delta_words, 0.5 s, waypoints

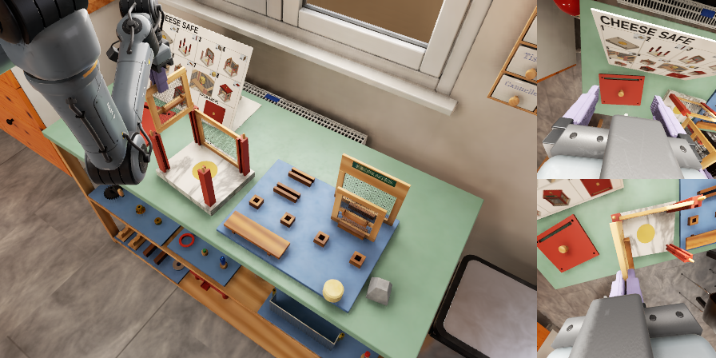R -284 657 829, 0 100 0, 77 0 -64, 7. L -393 637 1173, 0 100 0, 84 0 -55, 94. Base. Camera 978, 0 79 62, 100 0 0

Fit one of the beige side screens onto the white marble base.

R left 6 down 2 away 4 close 7 L right 0 B500500500
